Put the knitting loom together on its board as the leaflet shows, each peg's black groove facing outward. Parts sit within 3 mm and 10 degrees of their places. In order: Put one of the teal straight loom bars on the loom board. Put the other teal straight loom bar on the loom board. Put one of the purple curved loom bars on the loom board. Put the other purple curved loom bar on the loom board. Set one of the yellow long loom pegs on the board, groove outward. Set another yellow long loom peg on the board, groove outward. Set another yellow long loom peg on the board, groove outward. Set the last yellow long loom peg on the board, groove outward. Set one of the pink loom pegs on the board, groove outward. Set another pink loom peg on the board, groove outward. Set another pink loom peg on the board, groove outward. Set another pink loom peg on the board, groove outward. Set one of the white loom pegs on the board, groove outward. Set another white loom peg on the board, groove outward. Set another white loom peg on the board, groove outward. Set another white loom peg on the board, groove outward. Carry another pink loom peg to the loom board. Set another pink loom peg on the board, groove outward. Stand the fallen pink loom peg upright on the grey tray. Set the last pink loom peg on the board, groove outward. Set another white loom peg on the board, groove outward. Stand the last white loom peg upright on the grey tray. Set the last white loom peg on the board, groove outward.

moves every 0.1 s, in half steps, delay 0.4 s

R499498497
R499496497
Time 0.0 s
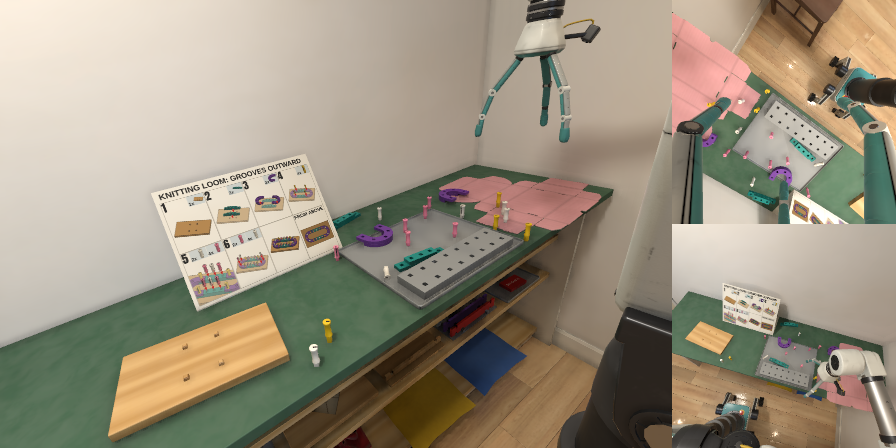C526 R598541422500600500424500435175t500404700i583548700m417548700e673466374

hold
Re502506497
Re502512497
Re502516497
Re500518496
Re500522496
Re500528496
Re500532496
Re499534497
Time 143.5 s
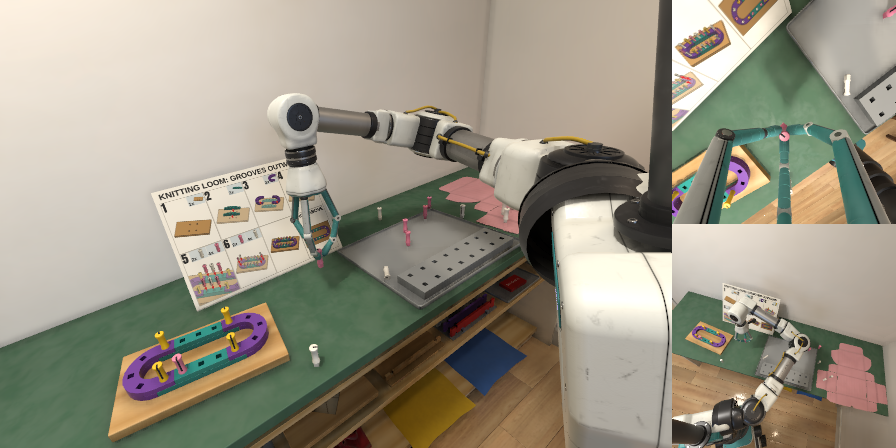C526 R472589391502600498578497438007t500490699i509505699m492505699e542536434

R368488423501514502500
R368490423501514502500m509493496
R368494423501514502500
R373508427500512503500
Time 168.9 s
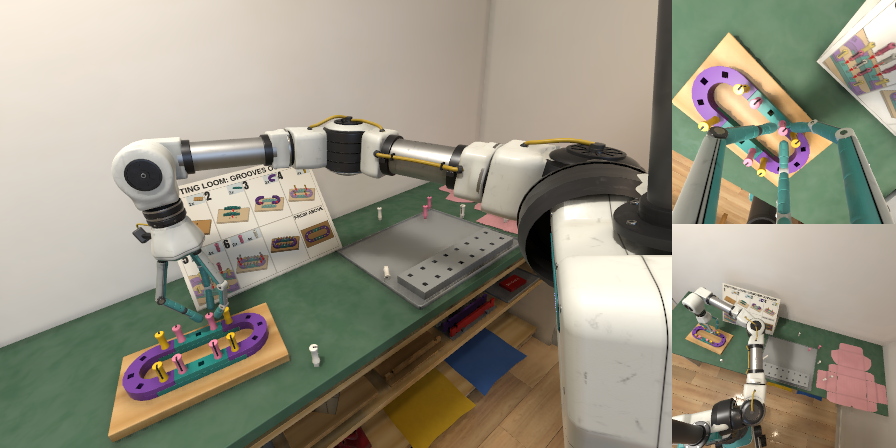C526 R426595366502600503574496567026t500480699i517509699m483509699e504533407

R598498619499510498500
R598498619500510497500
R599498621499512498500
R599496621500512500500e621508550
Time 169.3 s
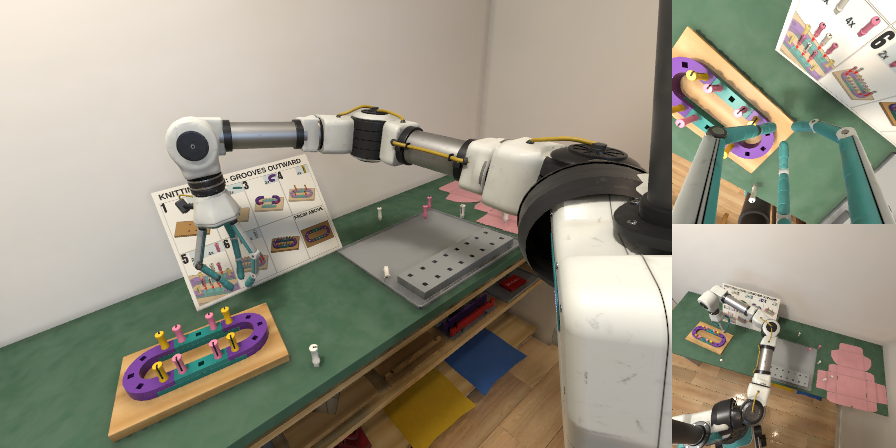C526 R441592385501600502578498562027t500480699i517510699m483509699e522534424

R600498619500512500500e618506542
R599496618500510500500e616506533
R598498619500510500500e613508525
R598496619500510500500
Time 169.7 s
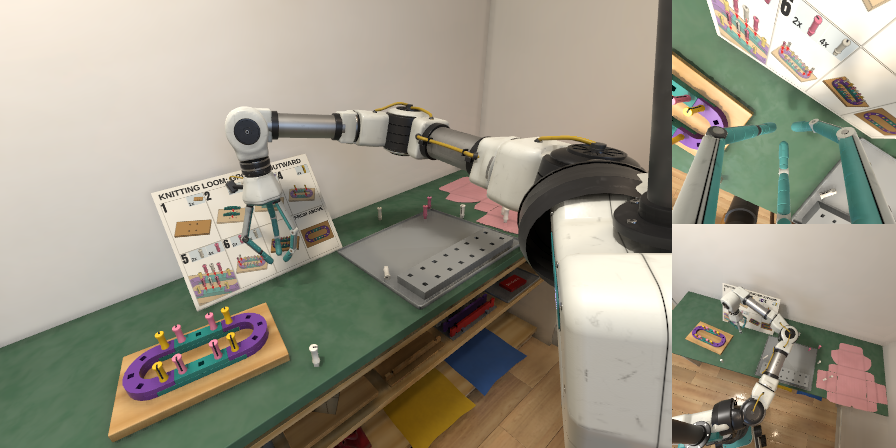C526 R458593407501600502582498557027t500480699i517510699m483509699e543536435

R599496621500510500500
R598496619502510499500
R599498621502510499500
R598498619500512500500
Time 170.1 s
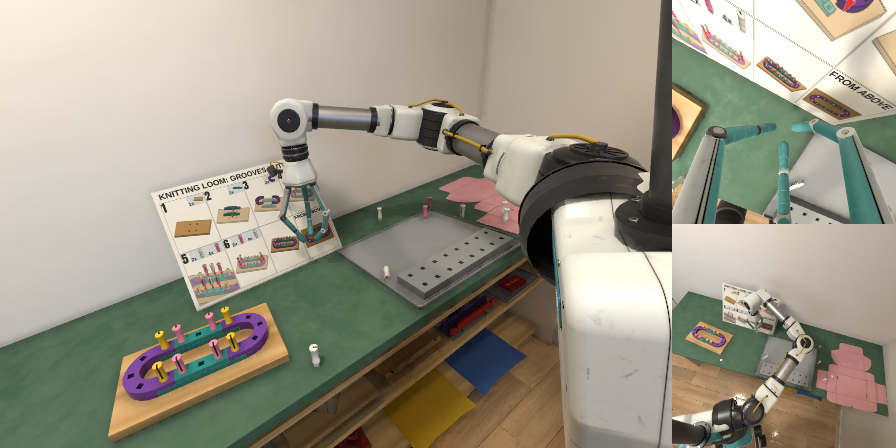C526 R475593428500600501586499552027t500480699i517510699m483509699e564536440

R599498621500512500500
R599496621500512500500
R599496621502510499500
R598496619500510500500
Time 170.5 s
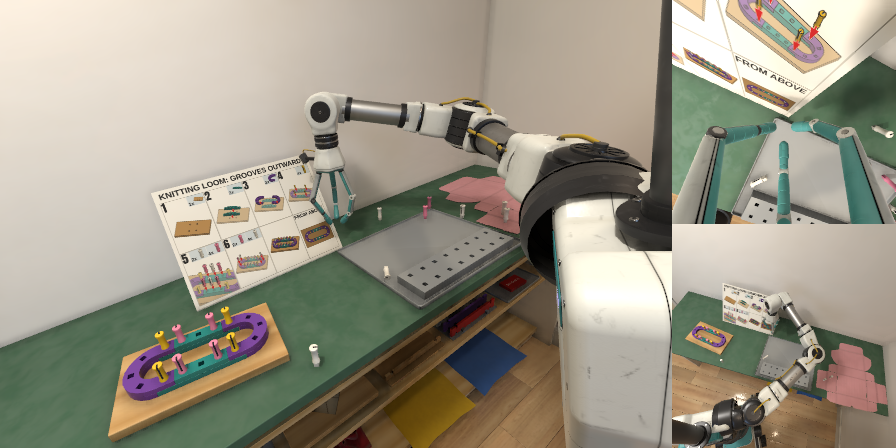C526 R492592449500600501589499546027t500480699i517510699m483509699e581539440

R591508612500510500500
R581520596500508500500
R557538567502506499500
R531546534
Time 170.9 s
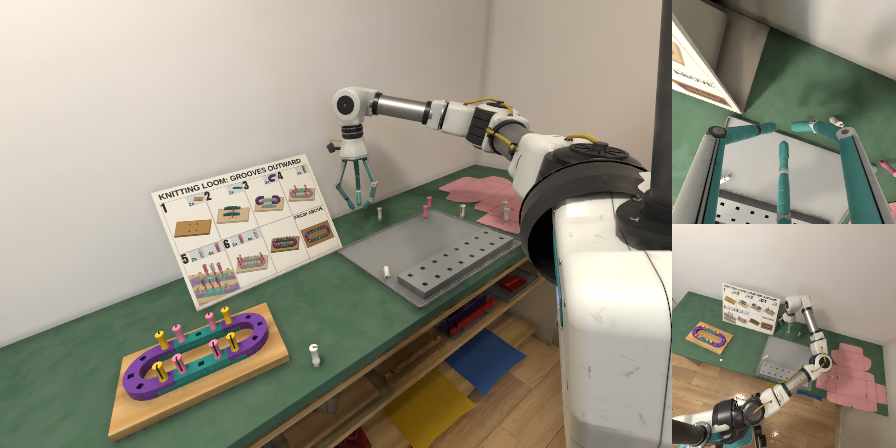C526 R507592468500600500591500541027t500480699i517510699m483509699e589540440

R511538509e509504498
R502520499
hold
R500498497
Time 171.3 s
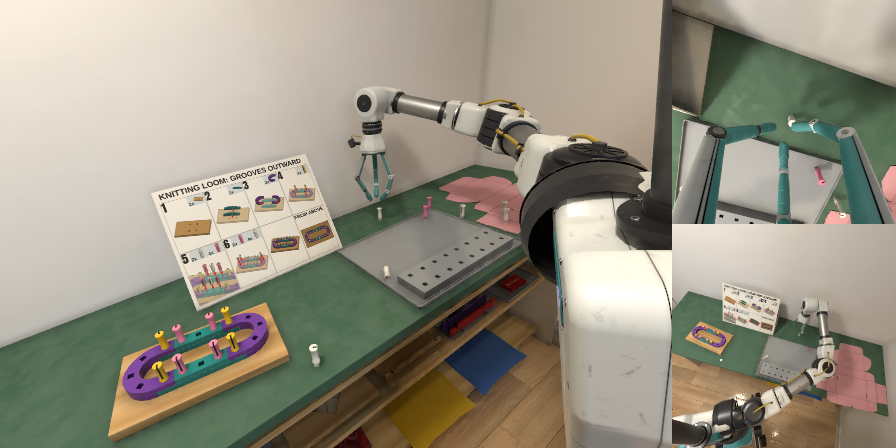C526 R522597487500600499593500536027t500480699i517510699m483509699e596542439

hold
hold
R500508497
R500522497
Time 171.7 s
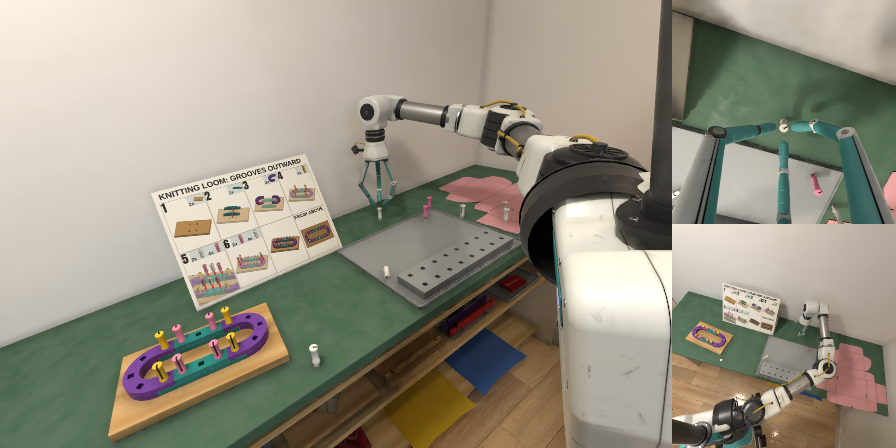C526 R523601488500600500593500535027t500480699i517510699m483509699e597542438

R500532497
R502534496i499500500m501500500
R500524497t500506500i494497500m506497500
Rt500510500i491495500m509495500
R500504497t500503500i495497499m504497499
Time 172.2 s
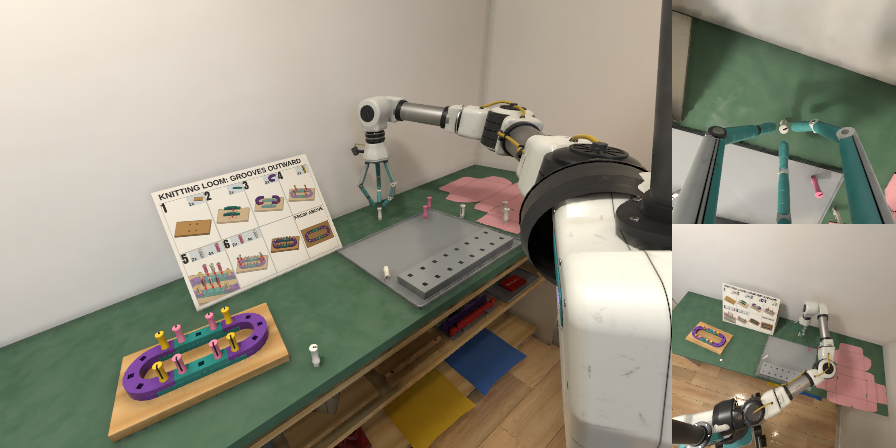C526 R523603488500600500593500535027t500480699i517510699m483509699e597542438

Rt500499500i499500500m500500501
R502500496t500503500i498499500m502499500
Rt500504499i496498499m504498499
Rt500508498i491495497m510495496
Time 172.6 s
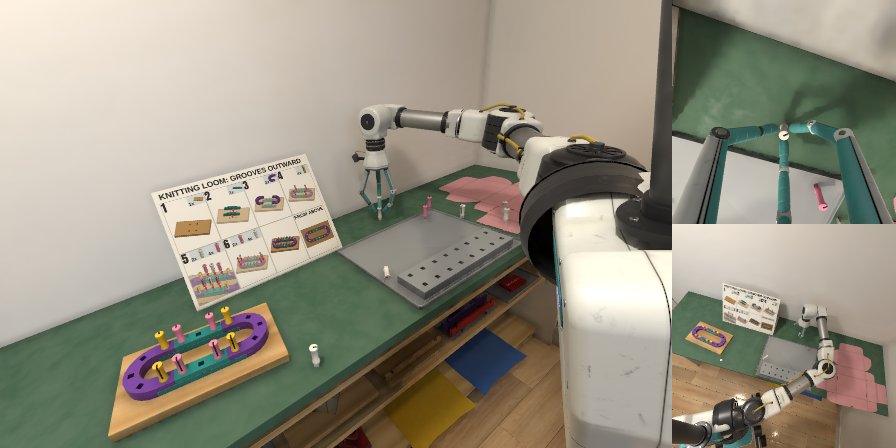C526 R522608488500600500593500535012t500488699i511506699m490506699e597543438

R500498497t500508497i488493495m512493495
Ri489494496m511494496
Rm510494496
hold
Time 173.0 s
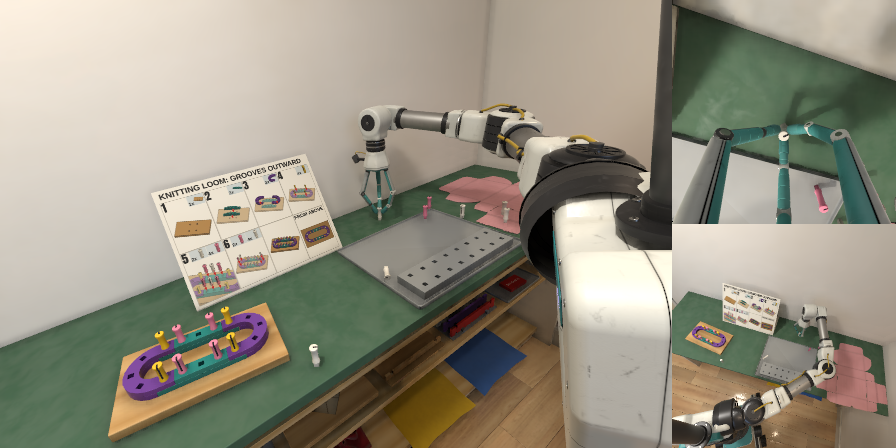C526 R523609488500600500593500535009t500489699i510505699m491505699e597543438

R500494497
R500476497
R500452497
R493432488
R482428473500496500500
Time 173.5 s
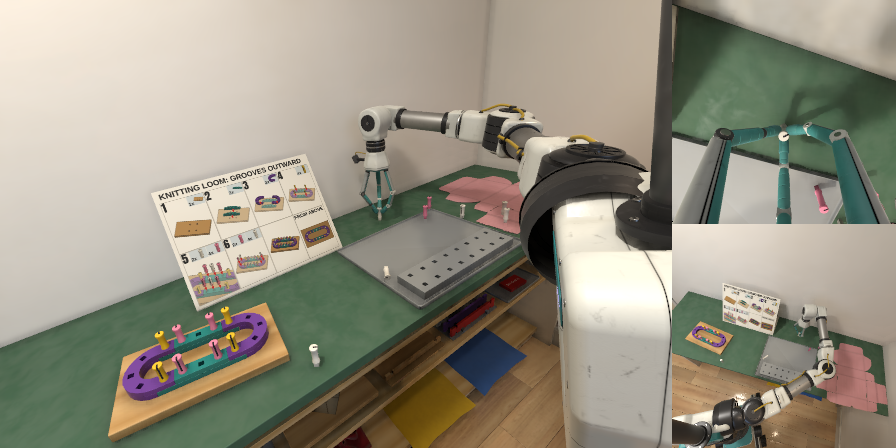C526 R523609488500600500593500535007t500489698i509505699m491505699e597543438

R457442442500492500500
R432462413502488499500
R413476390502484499500
R407484383500482500500e451490507
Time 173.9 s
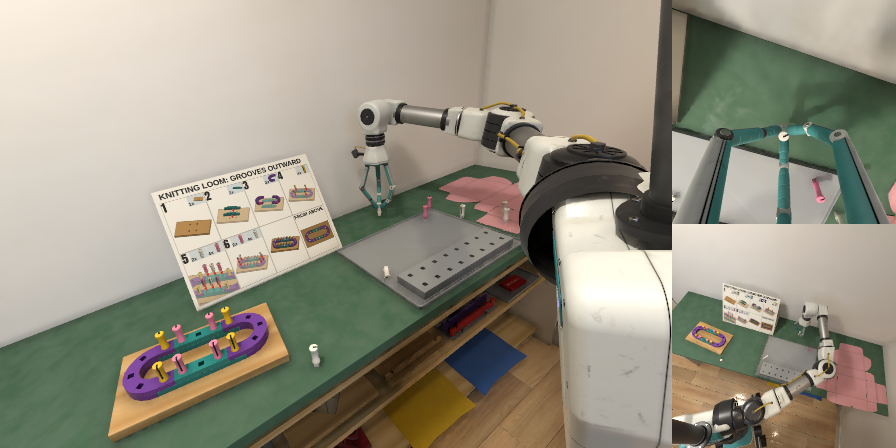C526 R522601487500600500593500536007t500489698i509505699m491505699e596542438

R404486379500482500500
R404486380498484501500
R403486378500484500500
R404486380497482500500
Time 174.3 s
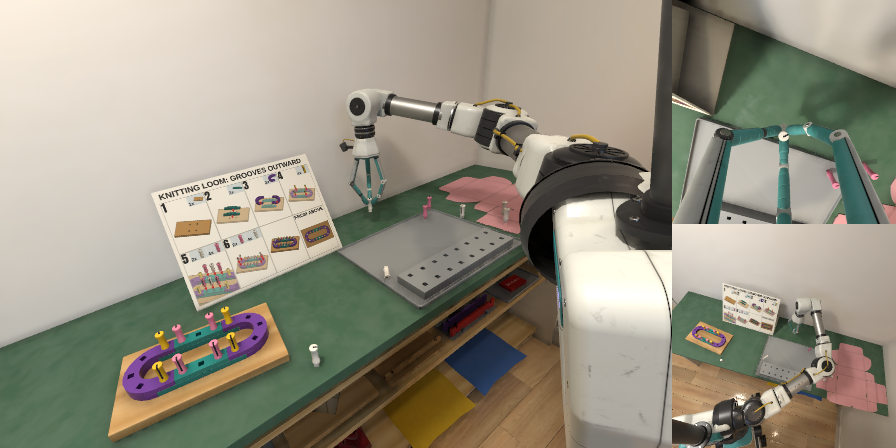C526 R510595473500600501591499542007t500489698i509505699m491505699e590540440

R404486380500482500500
R406486378500482500500e407488495
R404486377498482501500e403486490
R404486380498482501500e398484484
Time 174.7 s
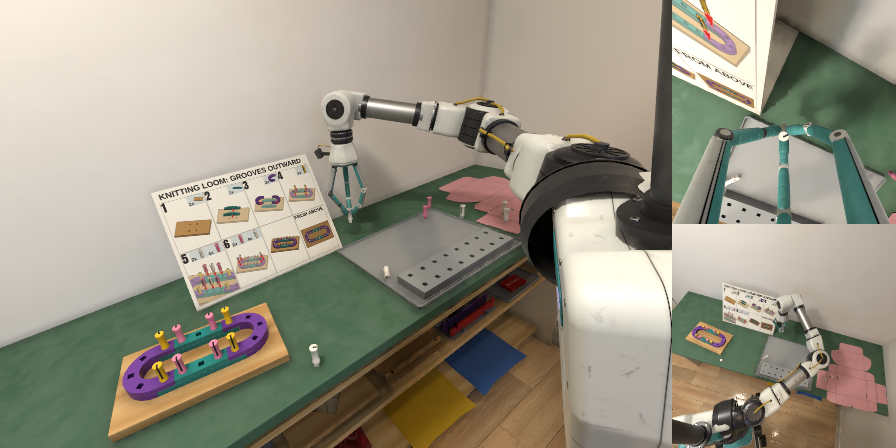C526 R493593452500600501586499552007t500489698i508505699m491505699e577538440

R404486380498482501500
R404486380500482500500
R404486380500484500500
R404488380500484500500
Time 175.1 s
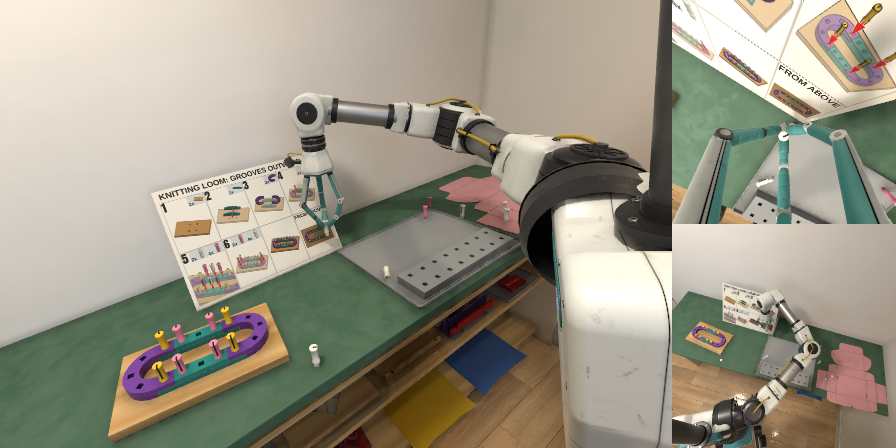C526 R476591432501600501579499561007t500489698i508505699m491505699e560536439

R404488380500484500500
R406486378501482502500
R404486380500482503500e392484434
R404486380500482503500
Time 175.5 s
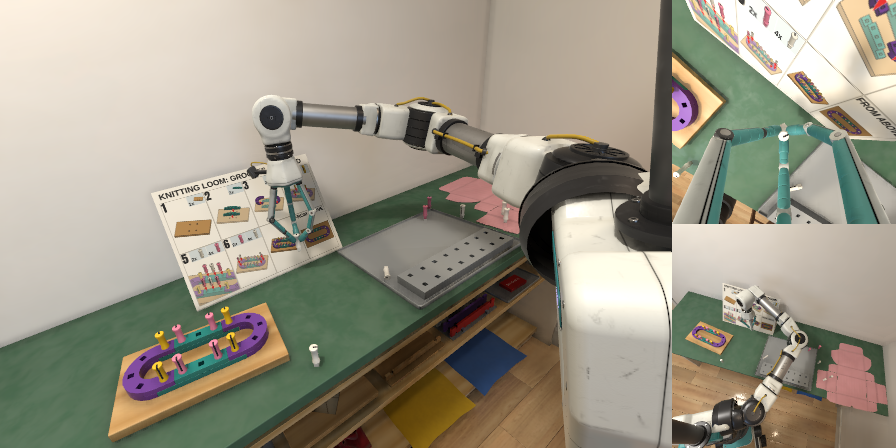C526 R459589411501600501573499569007t500489698i508505699m491505699e540533433

R405486381498482501500i490493496m509494497
R406488378500482500500
R408488381501484502500
R412492386501484502500
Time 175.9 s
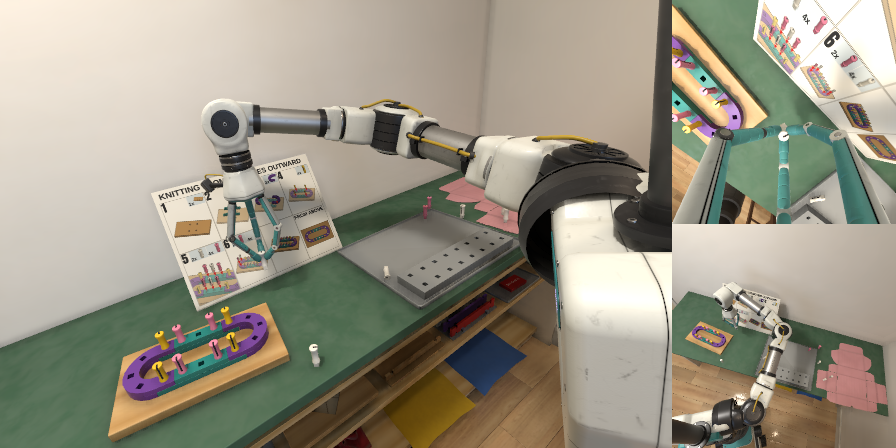C526 R442587391501600501565499576007t500489698i508505699m491505699e520531421

R431512412500488503500
R453540441500490503500
R478558471
R493562488
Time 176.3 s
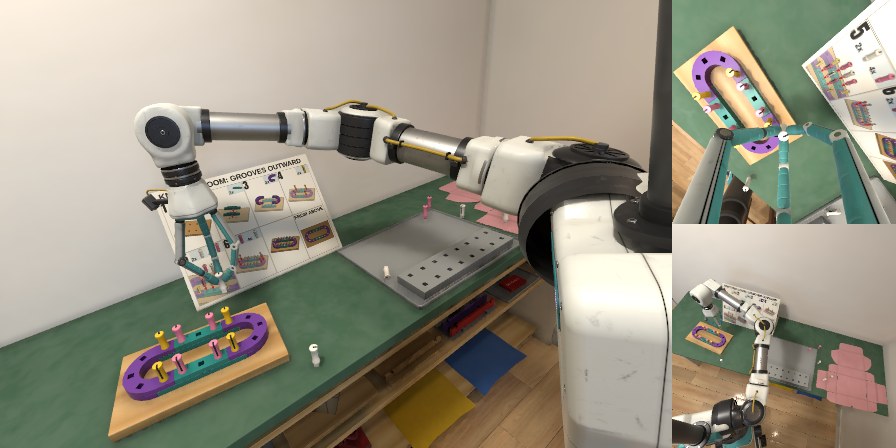C526 R425586371501600501557498582007t500489698i509505699m491505699e502529404

R499544496
R502522499
hold
R503500497
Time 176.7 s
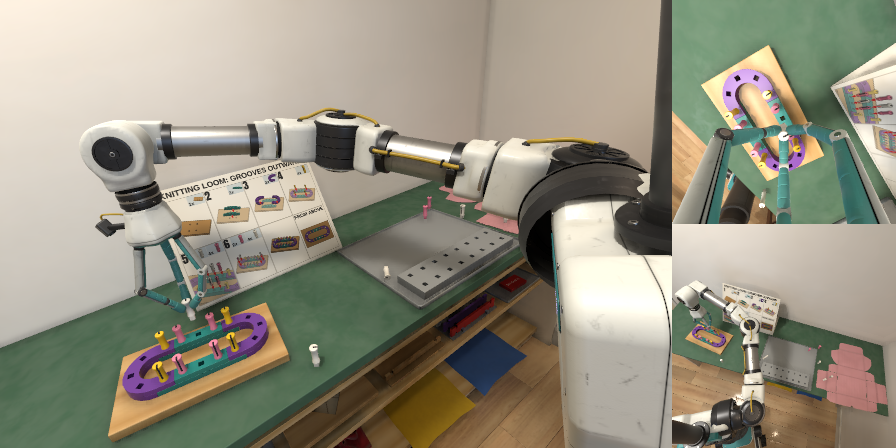C526 R417592361501600501552499585007t500489698i509505699m491505699e497533398

hold
hold
R502502499499498498500
R502506499499494496500
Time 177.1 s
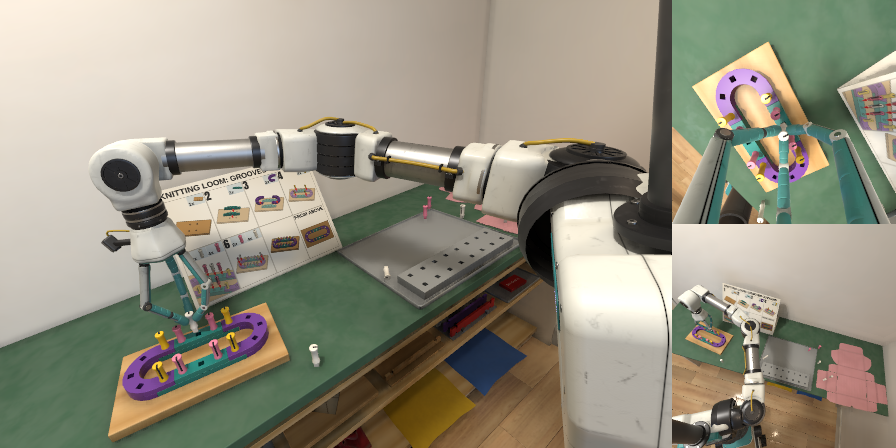C526 R417597361500600501552499585007t500489698i509505699m491505699e497534399

R502510499499492496500
R502510499
R502510499
R502510499
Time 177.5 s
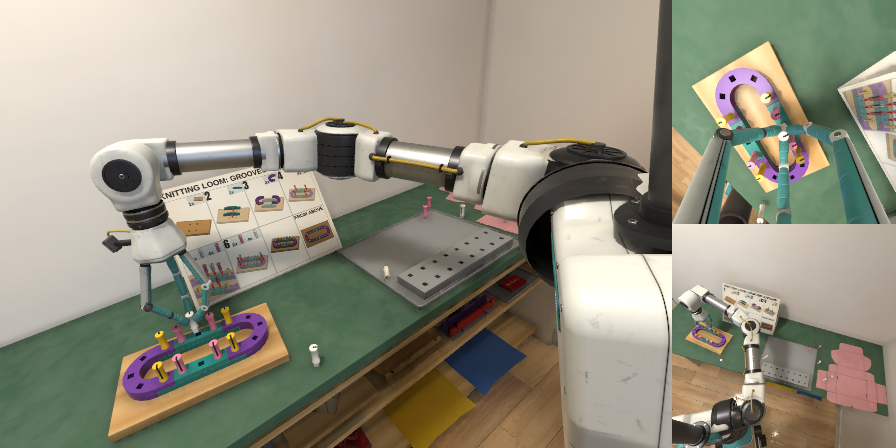C526 R417597361501600500552499586007t500489698i509505699m491505699e497535398

R500512497
R500512497
R502510496
R502506496
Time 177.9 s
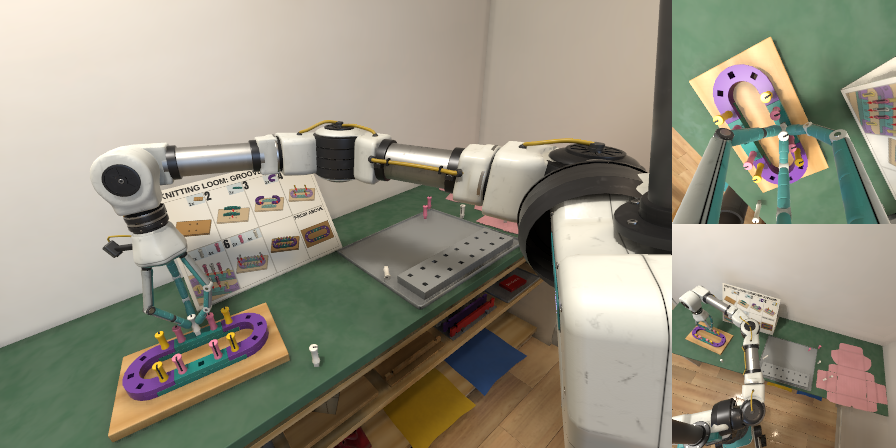C526 R417599361502600500549499587007t500489698i509505699m491505699e496536398

hold
R502500499
hold
hold
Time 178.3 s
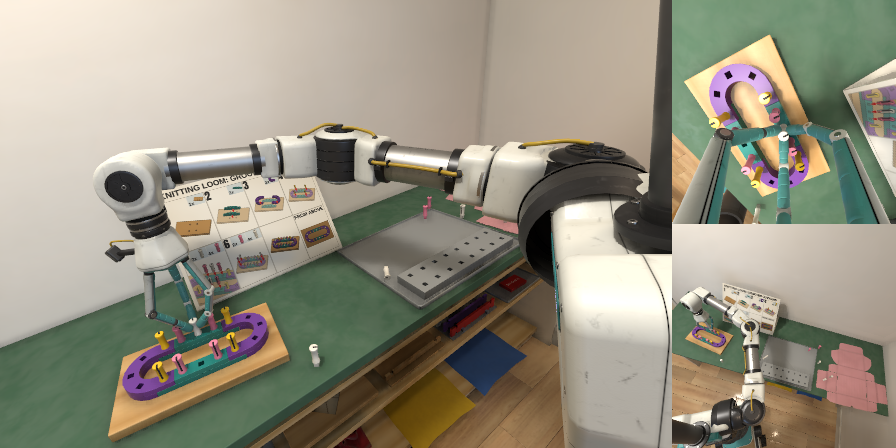C526 R417602361502600500549499587007t500489698i509505699m491505699e496537398

Rt500506498i492494497m508495497
Rt500503499i497497499m503498499
Rt500499500i500501500m499500500
Rt500499500i501501500m499501500
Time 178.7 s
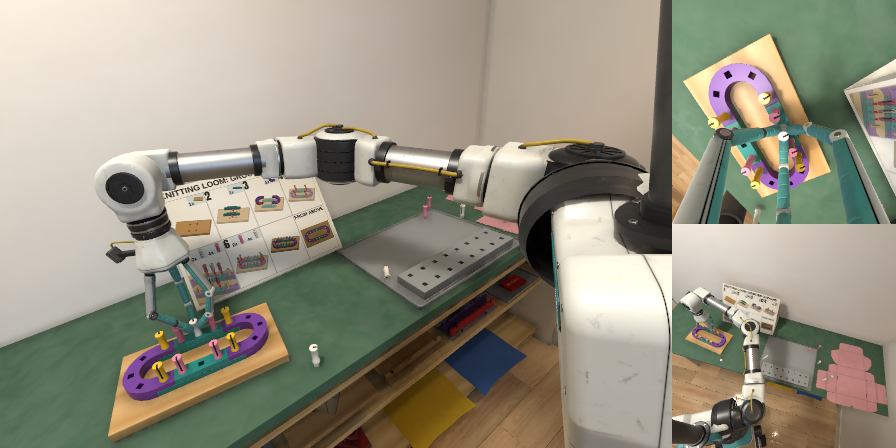C526 R417602361502600500549499587008t500489698i509505699m491505699e496537398

Rt500498500i501501500m498501500
Rt500498500i502501500m498501500
Rt500497500i503501500m497502500
Ri503502500m496502500
Ri503502500m497502500
Rt500499500
R500496497t500499501
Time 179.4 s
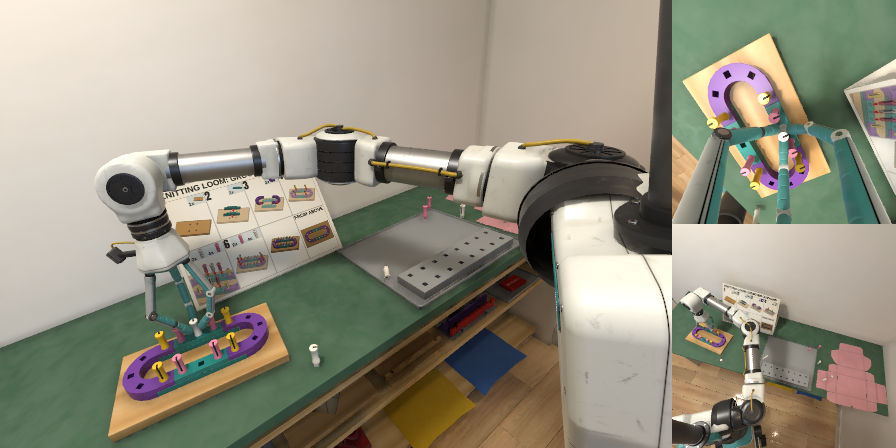C526 R417602361502600500549499587013t500486699i511506699m489506699e496537398

R503478497t500499501
R508454501t500497500i503501500m498502500
R534442519500502500500t500497500
R567448543500506500500
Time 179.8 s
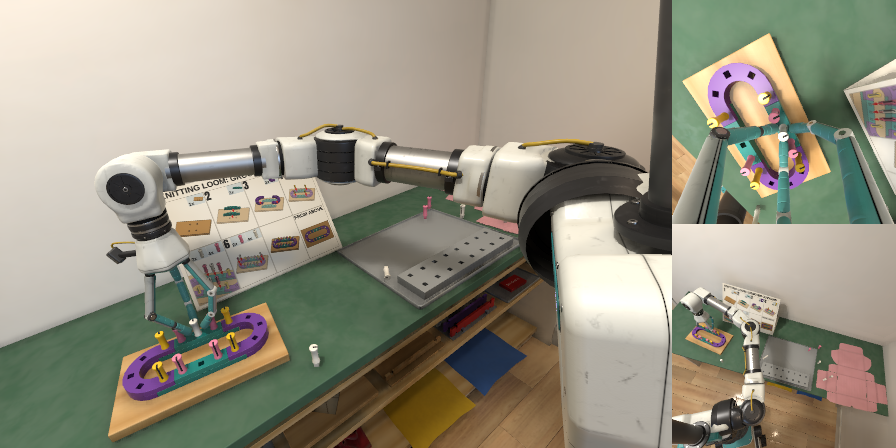C526 R417602361502600500549499587020t500484699i514508699m485508699e496537398

R601466567500510500500
R624482582500510500500i500501500m499500500
R633492587499512498500
R636496587499512498500
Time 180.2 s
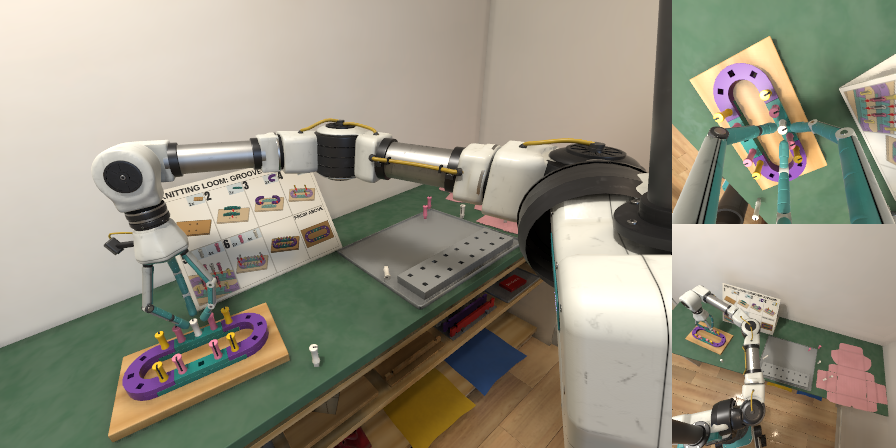C526 R420595363502600500550499587026t500481699i517509699m484510699e500533403

R636498587500512497500
R636498587500512497500e635508580
R635498586500512497500e639508569
R633498587500512497500e644510559
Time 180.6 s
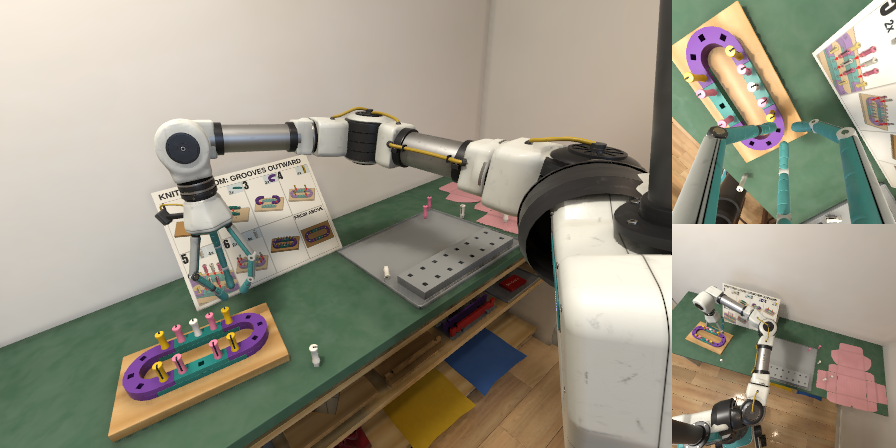C526 R441592377501600500555499583027t500480699i517510699m483510699e520534422

R633498587502512499500e649514550
R634498588502512499500e653516539
R634496588500512500500e659516528
R633496587499512498500e660518517
